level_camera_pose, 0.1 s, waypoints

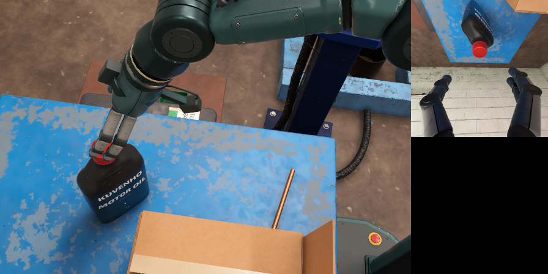R -117 529 327, -48 87 2, -4 0 -100, 94, tips 0 -55 122, 10 54 123, -10 53 123. Camera 842, 3 87 49, 100 -4 0
R471632332452587502496500400094t500500500i500500500m500500500

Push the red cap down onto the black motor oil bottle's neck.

done
